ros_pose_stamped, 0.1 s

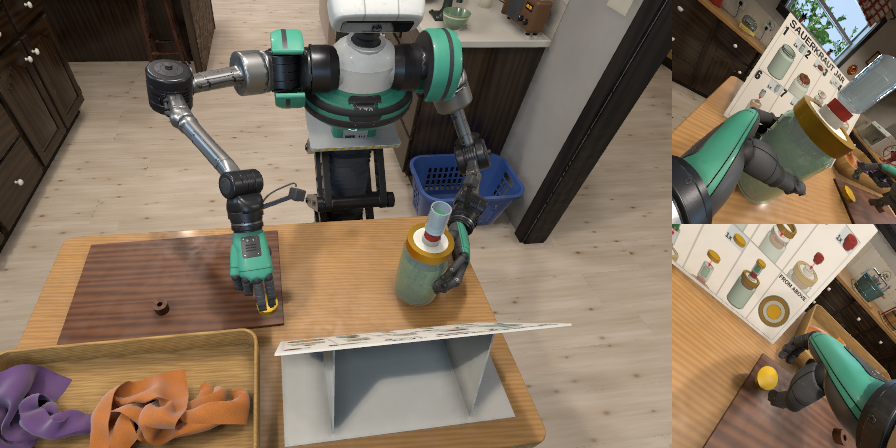R 594 -292 73, 0 1 -100, 100 7 0, 53, tips 15 13 124, 24 81 126, 6 81 125, -10 40 66, -21 39 60. L 583 49 90, 28 -94 -20, -96 -28 -1, 93, tips 15 8 124, 20 -100 126, 4 -99 126, -13 -98 123, -28 -94 107. Base. Camera 1069 -250 760, -67 14 -73, 15 99 5
right_pose: {position: {x: 0.5937, y: -0.2922, z: 0.0728}, orientation: {x: -0.680, y: -0.733, z: -0.004, w: 0.002}}
right_gripper: {position: 0.0530}
right_thumb: {thumb_x: 0.0149, thumb_y: 0.0128, thumb_z: 0.1245}
right_index: {index_x: 0.0241, index_y: 0.0811, index_z: 0.1257}
right_middle: {middle_x: 0.0065, middle_y: 0.0806, middle_z: 0.1254}
right_ring: {ring_x: -0.0099, ring_y: 0.0399, ring_z: 0.0659}
right_little: {little_x: -0.0212, little_y: 0.0391, little_z: 0.0598}
left_pose: {position: {x: 0.5829, y: 0.0487, z: 0.0897}, orientation: {x: 0.618, y: -0.468, z: 0.508, w: 0.375}}
left_gripper: {position: 0.0929}
left_thumb: {thumb_x: 0.0146, thumb_y: 0.0084, thumb_z: 0.1239}
left_index: {index_x: 0.0203, index_y: -0.1004, index_z: 0.1256}
left_middle: {middle_x: 0.0037, middle_y: -0.0985, middle_z: 0.1263}
left_ring: {ring_x: -0.0126, ring_y: -0.0978, ring_z: 0.1227}
left_little: {little_x: -0.0279, little_y: -0.0941, little_z: 0.1074}
base: {forward: 0.0000, left: 0.0000, turn_left: 0.000}

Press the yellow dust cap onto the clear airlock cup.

right_pose: {position: {x: 0.5930, y: -0.2917, z: 0.0674}, orientation: {x: -0.683, y: -0.730, z: -0.004, w: 0.003}}
right_gripper: {position: 0.0527}
right_thumb: {thumb_x: 0.0149, thumb_y: 0.0132, thumb_z: 0.1244}
right_index: {index_x: 0.0242, index_y: 0.0813, index_z: 0.1258}
right_middle: {middle_x: 0.0064, middle_y: 0.0800, middle_z: 0.1253}
right_ring: {ring_x: -0.0099, ring_y: 0.0398, ring_z: 0.0658}
right_little: {little_x: -0.0209, little_y: 0.0396, little_z: 0.0593}
left_pose: {position: {x: 0.5830, y: 0.0487, z: 0.0895}, orientation: {x: 0.619, y: -0.467, z: 0.507, w: 0.377}}
left_gripper: {position: 0.0780}
left_thumb: {thumb_x: 0.0146, thumb_y: -0.0186, thumb_z: 0.1269}
left_index: {index_x: 0.0198, index_y: -0.0910, index_z: 0.1277}
left_middle: {middle_x: 0.0033, middle_y: -0.0827, middle_z: 0.1254}
left_ring: {ring_x: -0.0120, ring_y: -0.0938, ring_z: 0.1229}
left_little: {little_x: -0.0279, little_y: -0.0941, little_z: 0.1076}
base: {forward: 0.0000, left: 0.0002, turn_left: 0.000}
